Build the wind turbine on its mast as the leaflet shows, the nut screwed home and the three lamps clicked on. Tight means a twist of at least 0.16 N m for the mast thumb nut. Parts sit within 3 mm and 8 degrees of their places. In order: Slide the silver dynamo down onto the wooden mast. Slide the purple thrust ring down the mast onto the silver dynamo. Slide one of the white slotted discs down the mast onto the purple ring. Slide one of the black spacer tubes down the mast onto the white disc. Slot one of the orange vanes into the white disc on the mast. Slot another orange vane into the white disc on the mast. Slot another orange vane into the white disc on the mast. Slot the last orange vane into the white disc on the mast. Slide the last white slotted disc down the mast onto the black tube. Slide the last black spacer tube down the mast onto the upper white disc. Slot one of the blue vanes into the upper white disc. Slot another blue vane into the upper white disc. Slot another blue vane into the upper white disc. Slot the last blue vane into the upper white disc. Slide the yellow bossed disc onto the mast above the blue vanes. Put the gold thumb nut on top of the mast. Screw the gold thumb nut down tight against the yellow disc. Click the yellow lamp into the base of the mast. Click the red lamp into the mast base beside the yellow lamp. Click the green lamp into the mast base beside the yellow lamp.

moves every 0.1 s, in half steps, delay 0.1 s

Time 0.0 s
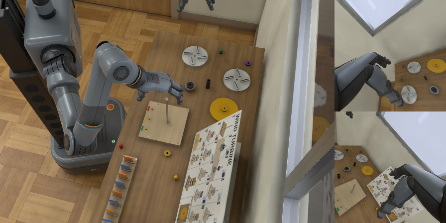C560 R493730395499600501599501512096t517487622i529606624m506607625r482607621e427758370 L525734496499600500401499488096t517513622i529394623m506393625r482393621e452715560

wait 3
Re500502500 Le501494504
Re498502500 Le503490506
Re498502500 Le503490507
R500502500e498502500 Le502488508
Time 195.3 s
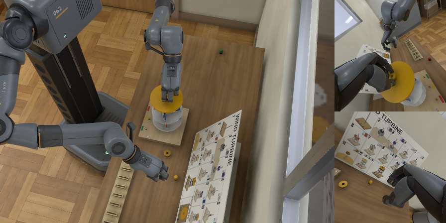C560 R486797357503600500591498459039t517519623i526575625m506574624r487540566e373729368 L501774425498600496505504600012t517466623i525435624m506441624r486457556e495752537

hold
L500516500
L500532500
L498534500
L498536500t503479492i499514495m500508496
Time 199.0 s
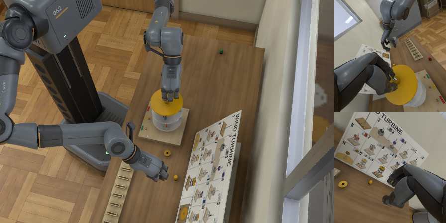C560 R486797357503600500591498459039t517519623i526575625m506574624r487540566e373729368 L500775425498600496505504600012t517475624i524445625m506449625r487460566e495752537

Lt500492499i500503499m500505499
Lr500500498
Lt500498500m500502500
R500502502 L502500502t500498499i500503499m500502499
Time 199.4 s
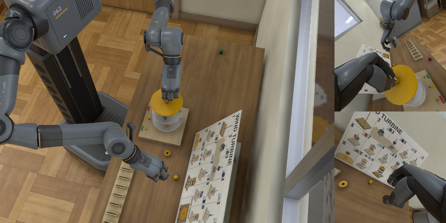C560 R486797357503600500591498459039t517519623i526575625m506574624r487540566e373729368 L500775425498600496505504600000t517466622i524447624m506454624r487460564e495752537

R504510511500496500500 L511488502t500501500i500499500m500496501
R509522523500492500500 L521474502t500508501i501489501m500483502r500500502
R517536537500486500500 L544474508500494500500t500513502i502482501m500476502r500500503
R522550549500480500500 L567484518500484500500t500500501i501495500m500491500
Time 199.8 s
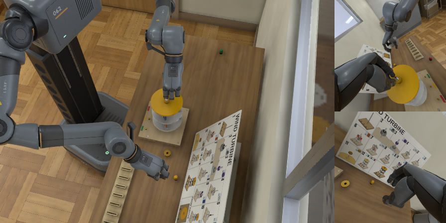C560 R487800361503600501593498462039t517519623i526575625m506574624r487540566e375732369 L504772426498600496504504600010t517469623i525441625m506444625r487460565e497750537

R526560558500474500500 L573504541500466500500t500500501i500497500m500495500
R529566568500472500500 L571524563500450500500t500503500i500495500m500495499
R529562566500474500500 L562536580502440500500
R523554557500478498500 L556540587502436498500
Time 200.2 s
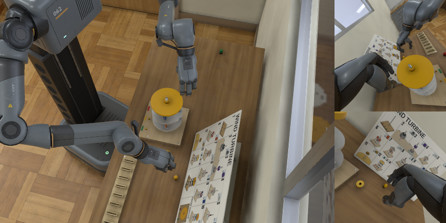C560 R493813374502600501598498481039t517519623i526575625m506574624r487540566e383740372 L519774436499600496476504597025t517474624i525432625m506433625r487460567e493752547

R516542542500484498500 L540540592502434498500
R510530531500490500500 L527540595502434500500
R505514517500494500500 L515540597502432500500
R501504506 L505540599502432500500
